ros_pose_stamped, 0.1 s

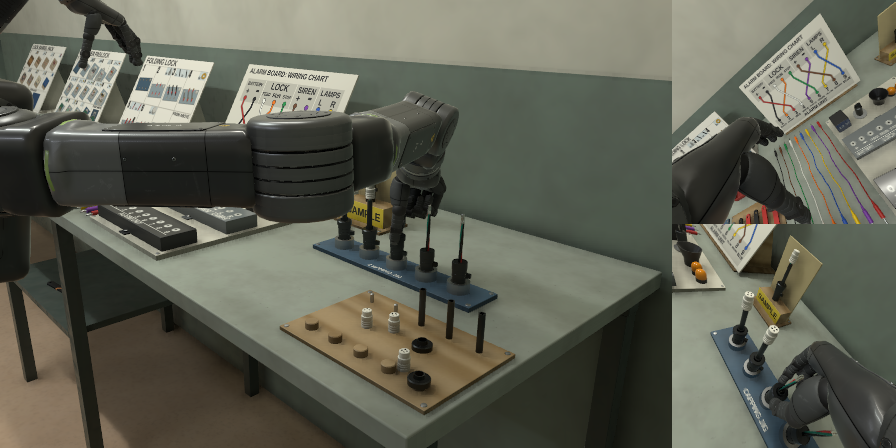R 589 -311 868, -11 14 -98, 85 53 -2, 12, tips 15 26 124, 16 62 125, 7 45 63, -10 42 56, -22 41 51. L 439 361 1104, 0 0 -100, -100 0 0, 96, tips 15 12 123, 21 -106 124, 4 -106 125, -13 -107 122, -28 -104 102. Base. Camera -113 -926 1197, 64 70 -32, 74 -68 0
right_pose: {position: {x: 0.5885, y: -0.3107, z: 0.8676}, orientation: {x: -0.486, y: -0.870, z: -0.034, w: 0.081}}
right_gripper: {position: 0.0119}
right_thumb: {thumb_x: 0.0152, thumb_y: 0.0265, thumb_z: 0.1244}
right_index: {index_x: 0.0157, index_y: 0.0620, index_z: 0.1254}
right_middle: {middle_x: 0.0067, middle_y: 0.0448, middle_z: 0.0631}
right_ring: {ring_x: -0.0104, ring_y: 0.0420, ring_z: 0.0560}
right_little: {little_x: -0.0217, little_y: 0.0414, little_z: 0.0510}
left_pose: {position: {x: 0.4387, y: 0.3613, z: 1.1040}, orientation: {x: 0.707, y: -0.707, z: -0.001, w: 0.000}}
left_gripper: {position: 0.0960}
left_thumb: {thumb_x: 0.0150, thumb_y: 0.0120, thumb_z: 0.1231}
left_index: {index_x: 0.0211, index_y: -0.1057, index_z: 0.1242}
left_middle: {middle_x: 0.0040, middle_y: -0.1062, middle_z: 0.1253}
left_ring: {ring_x: -0.0126, ring_y: -0.1069, ring_z: 0.1215}
left_little: {little_x: -0.0281, little_y: -0.1044, little_z: 0.1022}
base: {forward: 0.0000, left: 0.0000, turn_left: 0.000}

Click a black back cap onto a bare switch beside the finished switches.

right_pose: {position: {x: 0.5881, y: -0.3107, z: 0.8684}, orientation: {x: -0.486, y: -0.870, z: -0.034, w: 0.081}}
right_gripper: {position: 0.0000}
right_thumb: {thumb_x: 0.0171, thumb_y: 0.0375, thumb_z: 0.1214}
right_index: {index_x: 0.0172, index_y: 0.0510, index_z: 0.1221}
right_middle: {middle_x: 0.0066, middle_y: 0.0448, middle_z: 0.0630}
right_ring: {ring_x: -0.0106, ring_y: 0.0422, ring_z: 0.0557}
right_little: {little_x: -0.0211, little_y: 0.0407, little_z: 0.0512}
base: {forward: 0.0000, left: 0.0001, turn_left: 0.000}
